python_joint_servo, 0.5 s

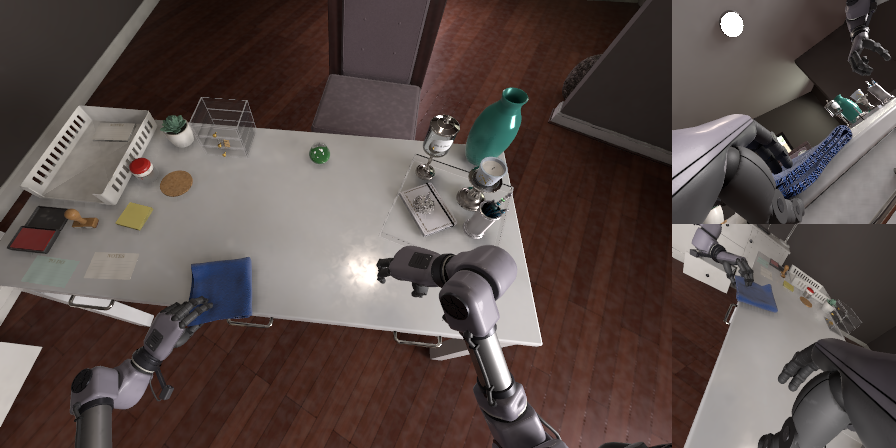R joints -11 10 139 30 -94 -24, 355 -223 887, 0 0 -100, 76 64 0, 60, tips 15 9 125, 24 84 125, 5 84 125, -11 40 66, -27 37 60. L joints 7 25 63 126 -69 -110, 485 236 768, 48 -68 -56, -32 46 -83, 36, tips 15 -21 124, 23 -70 125, 5 -72 125, -11 -40 66, -27 -38 59. Torso joints 450. Base. Head -20 62. Camera 221 -22 1544, 44 -16 -88, -34 -94 0
right.servo_j([-0.196, 0.167, 2.433, 0.523, -1.649, -0.422])
right.gripper.move(0.060)
right.move_thumb(0.015, 0.009, 0.125)
right.move_index(0.024, 0.084, 0.125)
right.move_middle(0.005, 0.084, 0.125)
right.move_ring(-0.011, 0.040, 0.066)
right.move_little(-0.027, 0.037, 0.060)
left.servo_j([0.125, 0.438, 1.099, 2.207, -1.200, -1.918])
left.gripper.move(0.036)
left.move_thumb(0.015, -0.021, 0.124)
left.move_index(0.023, -0.070, 0.125)
left.move_middle(0.005, -0.072, 0.125)
left.move_ring(-0.011, -0.040, 0.066)
left.move_little(-0.027, -0.038, 0.059)
torso.move(0.450)
base.move(0.000, 0.000, 0.000)
head.move(-0.348, 1.083)

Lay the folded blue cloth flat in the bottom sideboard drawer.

right.move_thumb(0.016, 0.009, 0.125)
right.move_index(0.024, 0.085, 0.125)
right.move_middle(0.005, 0.085, 0.124)
right.move_ring(-0.011, 0.040, 0.067)
left.servo_j([0.111, 0.450, 1.124, 2.218, -1.193, -1.907])
left.gripper.move(0.020)
left.move_thumb(0.015, -0.028, 0.124)
left.move_index(0.021, -0.060, 0.126)
left.move_middle(0.005, -0.063, 0.125)
left.move_ring(-0.012, -0.040, 0.065)
left.move_little(-0.026, -0.037, 0.059)
head.move(-0.350, 1.082)
